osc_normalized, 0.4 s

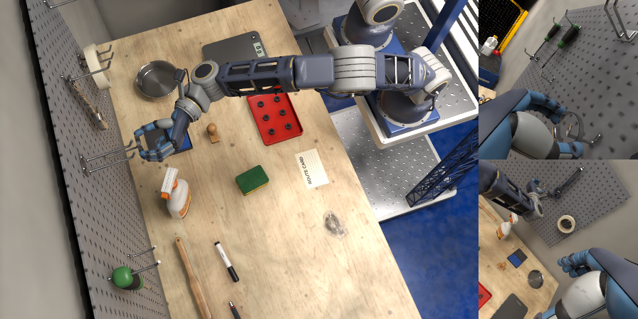R 450 -105 686, 0 0 -100, 100 0 0, 81, tips 13 -10 103, 18 89 104, 3 90 105, -11 90 102. L 938 155 530, 100 0 0, 0 -100 0, 37, tips 13 -14 105, 20 -65 105, 5 -63 105, -8 -34 54. Camera 850 623 1503, -10 -35 -93, -95 32 -2

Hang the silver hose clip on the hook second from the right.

[0.000, 0.000, 0.000, 0.000, 0.000, 0.000, -1.00, 0.000, 0.000, 0.000, 0.000, 0.000, 0.000, 0.000, 0.000, 0.000, 0.000, 0.000, 0.000, 0.079, 0.001, -0.045, 0.000, 0.000, 0.000, 0.14, 0.000, 0.000, 0.000, 0.000, 0.000, 0.000, 0.000, 0.000, 0.000, 0.000, 0.000, 0.000]
